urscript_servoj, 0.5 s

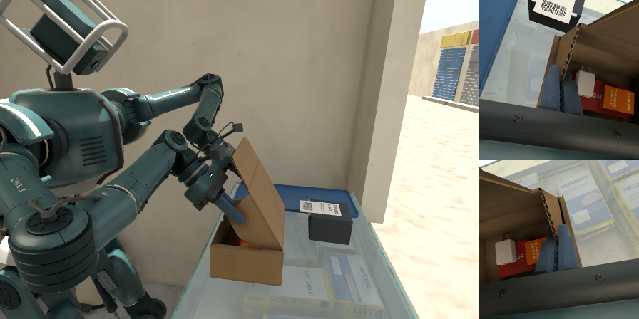R joints 77 37 -77 126 -142 96 85, 488 -112 153, 73 -2 -68, -6 -100 -3, 2. L joints 111 34 -112 127 -131 77 105, 487 107 151, 74 1 -67, 4 -100 3, 2. Torso joints 415. Base. Camera 569 -691 466, -14 94 -30, 99 15 3
servoj([1.3519, 0.6531, -1.3424, 2.2064, -2.4846, 1.6794, 1.4761]) # right
rq_move(250) # right
servoj([1.9312, 0.6010, -1.9618, 2.2096, -2.2932, 1.3401, 1.8334]) # left
rq_move(250) # left
set_torso([0.415])
set_base([0.000, 0.000, 0.0000])

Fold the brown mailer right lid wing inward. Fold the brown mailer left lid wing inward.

servoj([1.2681, 0.6797, -1.4934, 2.3161, -2.8507, 1.6762, 1.5838]) # right
rq_move(255) # right
servoj([1.8548, 0.5578, -2.0848, 2.3151, -2.6568, 1.4679, 2.0486]) # left
rq_move(255) # left
set_base([0.000, 0.000, -0.0004])
